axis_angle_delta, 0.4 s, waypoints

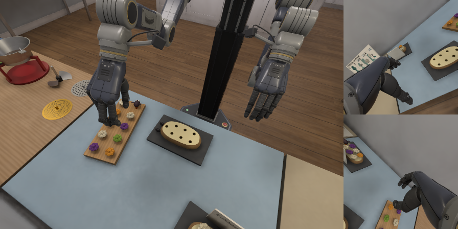R 729 -114 311, 0 0 -100, 98 18 0, 45, tips 15 17 124, 24 77 125, 6 77 125, -10 40 66, -21 39 60. L 472 204 270, 0 0 -100, -100 0 0, 96, tips 15 12 123, 21 -106 124, 4 -106 125, -13 -107 122, -28 -104 102. Base. Camera 926 132 663, -57 -27 -78, -45 89 2

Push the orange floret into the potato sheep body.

right position: -2.1 -2.8 -2.1; rotation: 0.00 0.00 -1.00 6.2; gripper: 4.6; thumb: 0.0 0.0 0.0; index: 0.0 0.0 0.0; middle: 0.0 0.0 0.0; ring: 0.1 0.0 0.0; little: 0.0 0.0 0.0
left position: 0.0 3.5 -0.1
base: 0.0 0.0 0.0
